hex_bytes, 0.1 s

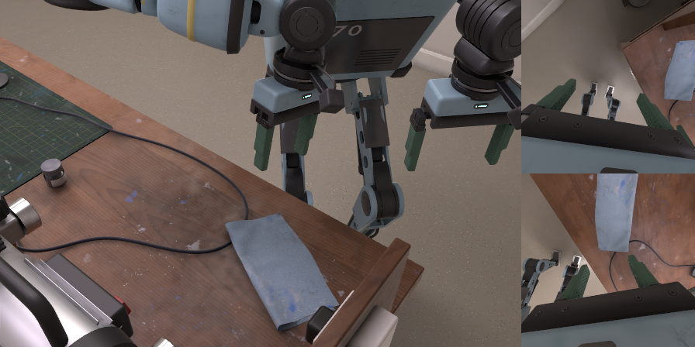R 32 498 580, -14 98 -12, -76 -18 -63, 70. L 273 483 554, 0 100 0, -99 0 -11, 110. Camera 1406, 0 68 73, 100 0 0

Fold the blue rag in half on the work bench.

7FB8057C98008008005D0800801800800800800000
